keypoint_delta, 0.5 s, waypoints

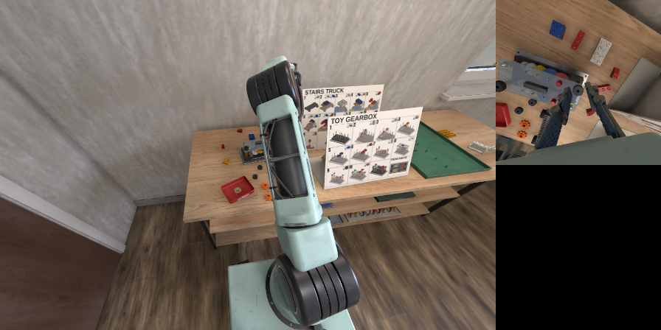R 142 506 670, 0 100 0, 65 0 76, 33. Base. Head -8 48. Camera 605, 0 74 67, 100 0 0

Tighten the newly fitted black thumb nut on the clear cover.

R500499500550499490452499511 E501499
